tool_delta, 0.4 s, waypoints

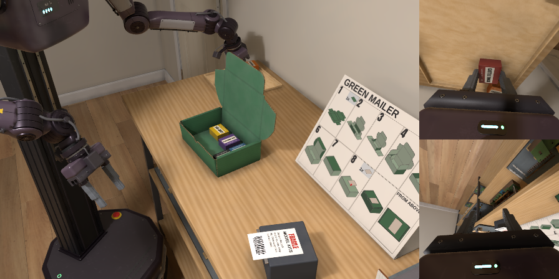R -292 720 773, 50 82 -28, 48 0 88, 60. L 85 829 1603, 26 95 16, -53 0 85, 46. Base. Camera 860, -4 59 81, 100 6 0

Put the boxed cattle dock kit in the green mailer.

R500500500 L497500489500500500494 B500500500
